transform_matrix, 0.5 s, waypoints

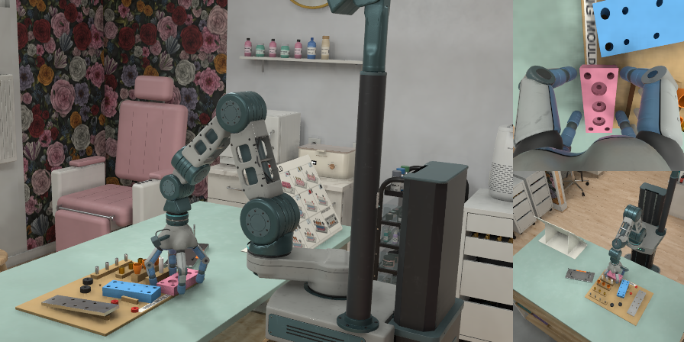R 500 52 880, 0 0 -100, 74 -67 0, 103, tips 0 -61 157, 61 0 158, 0 61 158, -61 0 157. Base. Camera -502 1385 1522, 49 -85 -20, -86 -50 3
matrix: 0.674 0.739 -0.001 0.500 0.739 -0.674 0.001 0.052 0.000 -0.001 -1.000 0.880; gripper: 0.103; thumb: 0.000 -0.061 0.157; index: 0.061 0.000 0.158; middle: 0.000 0.061 0.158; ring: -0.061 0.000 0.157
base: 0.000 0.000 0.000

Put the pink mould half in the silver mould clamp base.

matrix: 0.674 0.739 0.000 0.500 0.739 -0.674 0.001 0.053 0.001 0.000 -1.000 0.880; gripper: 0.092; thumb: 0.000 -0.055 0.157; index: 0.056 0.000 0.158; middle: 0.000 0.056 0.158; ring: -0.055 0.000 0.157
